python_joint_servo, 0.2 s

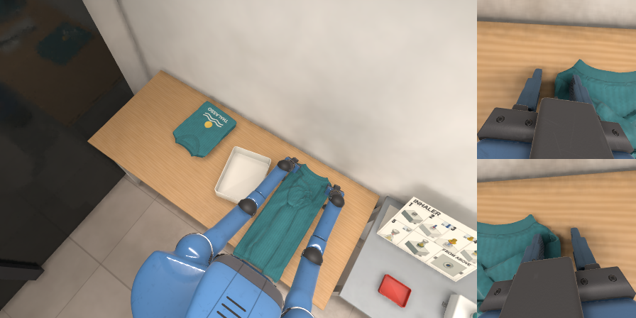R joints -4 47 47 7 -56 -7, 826 -137 821, 61 15 -78, 18 -98 -5, 46. L joints -6 53 36 7 -50 -7, 842 115 821, 61 -16 -78, -20 -98 4, 46. Torso joints 561. Base. Camera 77 12 2388, 34 24 -91, 56 -83 0
right.servo_j([-0.074, 0.827, 0.821, 0.126, -0.979, -0.125])
right.gripper.move(0.046)
left.servo_j([-0.105, 0.925, 0.629, 0.118, -0.881, -0.123])
left.gripper.move(0.046)
torso.move(0.561)
base.move(0.000, 0.000, 0.000)

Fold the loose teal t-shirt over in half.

right.servo_j([-0.074, 0.830, 0.812, 0.126, -0.972, -0.125])
left.servo_j([-0.105, 0.931, 0.614, 0.119, -0.872, -0.125])
